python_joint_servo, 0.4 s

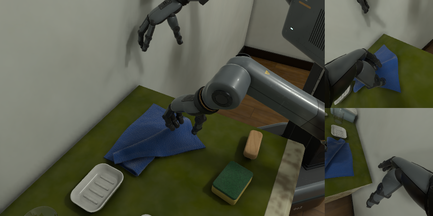R joints 82 59 -59 96 -113 81 -126, 600 -80 912, 0 0 -100, 100 0 0, 96, tips 17 -13 122, 29 106 124, 6 107 125, -18 107 121. L joints 36 53 -25 107 75 -74 -12, 596 178 792, 1 0 -100, -58 82 0, 35, tips 17 -21 124, 26 -72 125, 6 -72 125, -15 -72 121. Torso joints 465. Camera 784 658 1320, -18 -72 -67, -97 25 -1
right.servo_j([1.427, 1.027, -1.021, 1.675, -1.973, 1.409, -2.192])
right.gripper.move(0.096)
right.move_thumb(0.017, -0.013, 0.122)
right.move_index(0.029, 0.106, 0.124)
right.move_middle(0.006, 0.107, 0.125)
right.move_ring(-0.018, 0.107, 0.121)
left.servo_j([0.632, 0.924, -0.436, 1.870, 1.302, -1.287, -0.216])
left.gripper.move(0.035)
left.move_thumb(0.017, -0.021, 0.124)
left.move_index(0.026, -0.072, 0.125)
left.move_middle(0.006, -0.072, 0.125)
left.move_ring(-0.015, -0.072, 0.121)
torso.move(0.465)

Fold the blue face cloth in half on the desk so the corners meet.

right.servo_j([1.428, 1.028, -1.021, 1.676, -1.974, 1.409, -2.191])
left.servo_j([0.554, 0.944, -0.420, 1.930, 1.365, -1.283, -0.331])
left.gripper.move(0.034)
left.move_thumb(0.017, -0.020, 0.124)
left.move_index(0.026, -0.073, 0.125)
left.move_middle(0.006, -0.073, 0.125)
